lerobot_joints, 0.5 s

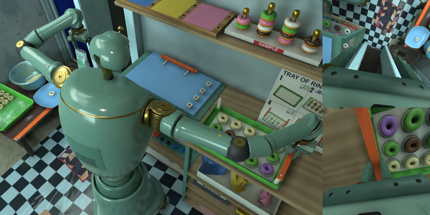R joints 85 99 -71 59 129 -112 5, 292 -759 96, 0 -1 -100, 14 99 0, 21. L joints 141 84 -109 117 149 -130 80, 406 421 168, 0 0 -100, 1 100 0, 110. Torso joints 218. Base. Camera -446 -562 1105, 55 32 -77, 47 -88 -3
{"right_j1.pos": 85.3, "right_j2.pos": 98.9, "right_j3.pos": -70.7, "right_j4.pos": 59.0, "right_j5.pos": 128.6, "right_j6.pos": -112.5, "right_j7.pos": 5.2, "right_grip.pos": 19, "left_j1.pos": 140.5, "left_j2.pos": 84.2, "left_j3.pos": -109.4, "left_j4.pos": 116.7, "left_j5.pos": 148.6, "left_j6.pos": -130.5, "left_j7.pos": 80.1, "left_grip.pos": 100, "t1.pos": 217.8, "forward.pos": 0.0, "left.pos": 0.0, "turn_left.pos": 0.0}

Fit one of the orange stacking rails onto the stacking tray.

{"right_j1.pos": 85.2, "right_j2.pos": 99.0, "right_j3.pos": -70.4, "right_j4.pos": 59.3, "right_j5.pos": 128.6, "right_j6.pos": -112.8, "right_j7.pos": 5.6, "right_grip.pos": 33, "left_j1.pos": 140.6, "left_j2.pos": 84.2, "left_j3.pos": -109.3, "left_j4.pos": 116.7, "left_j5.pos": 148.7, "left_j6.pos": -130.6, "left_j7.pos": 80.3, "left_grip.pos": 100, "t1.pos": 217.6, "forward.pos": 0.0, "left.pos": 0.0, "turn_left.pos": 0.0}
